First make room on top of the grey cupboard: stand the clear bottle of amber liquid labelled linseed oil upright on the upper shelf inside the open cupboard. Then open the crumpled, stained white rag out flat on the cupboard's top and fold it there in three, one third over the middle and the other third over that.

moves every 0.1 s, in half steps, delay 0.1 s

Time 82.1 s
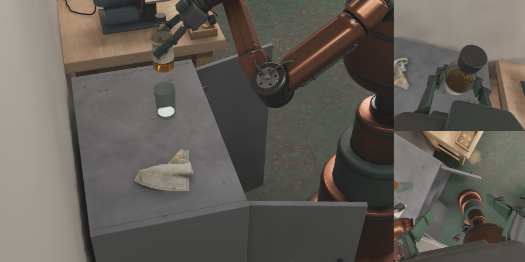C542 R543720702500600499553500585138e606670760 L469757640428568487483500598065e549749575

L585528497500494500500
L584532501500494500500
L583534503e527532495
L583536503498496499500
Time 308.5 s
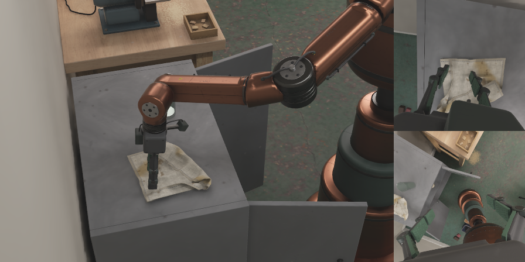C542 R543713702500600500553500585138e606665759 L463805549489599499490500600053e559723545

L531488510501498498460
L530492509501498498463
L531496510
L530504509500500500500
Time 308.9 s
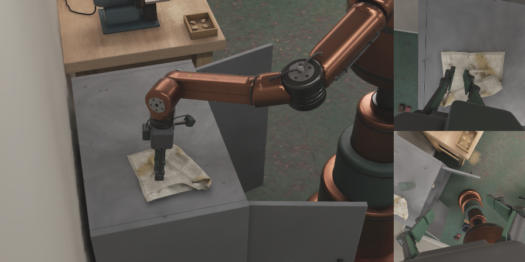C542 R543713702500600500553500585138e606665759 L468804551490599499489500599017e563721540

L528508508
L525514506
L520516506
L516514505
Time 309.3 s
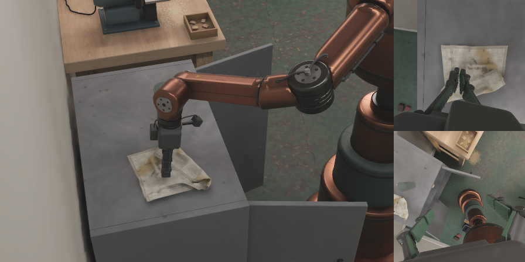C542 R543713702500600500553500585138e606665759 L473806552489599499490500599004e566721537

L512510503
hold
hold
L502500501
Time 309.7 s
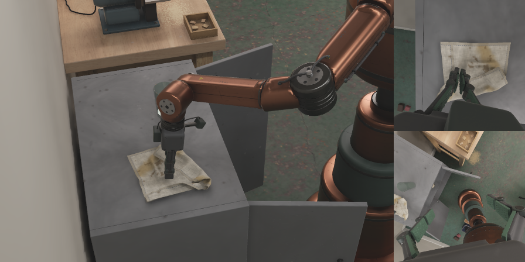C542 R543713702500600500553500585138e606665759 L474807552489599499490500599004e567722537

hold
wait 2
L500502500
L500508500
L503514499
